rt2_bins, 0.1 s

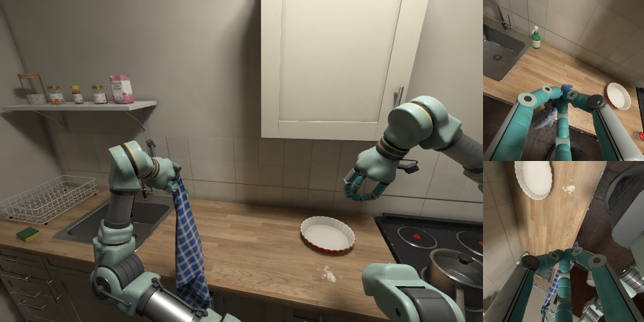R 367 10 476, 30 30 -91, -93 29 -21, 0, tips 0 -7 147, 8 4 146, -5 5 147. L 364 551 476, 80 8 -59, 52 -59 63, 4, tips 0 7 147, 11 -6 147, -9 -7 147. Camera -209 175 786, 90 23 -37, 23 -97 -3

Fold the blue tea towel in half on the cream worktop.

0 128 128 128 128 128 128 255 128 128 128 128 128 128 128 128 128 128 128 128 128 128 128 251 128 128 128 128 128 128 128 128 128
